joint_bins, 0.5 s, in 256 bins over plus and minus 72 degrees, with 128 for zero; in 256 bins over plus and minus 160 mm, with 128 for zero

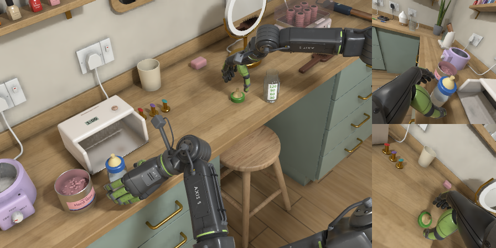R joints 87 18 -87 56 -118 61 -137, 699 -118 68, 0 0 -100, 100 2 0, 68, tips 15 5 125, 21 88 125, 4 88 125, -13 89 121, -27 91 109. L joints 38 33 -28 97 -11 -96 131, 612 384 74, 78 9 -61, 14 -99 4, 83, tips 15 2 124, 21 -96 125, 4 -96 125, -12 -96 121, -28 -96 107. Torso joints 319. Camera -47 652 820, 61 -45 -65, -64 -76 -8

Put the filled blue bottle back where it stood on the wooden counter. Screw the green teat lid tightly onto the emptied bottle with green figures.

128 128 128 128 128 128 128 182 128 128 128 128 128 128 128 128 128 128 128 128 128 128 128 120 125 119 155 124 121 132 219 128 128 128 128 128 128 128 128 128 128 128 128 128 128 128 129
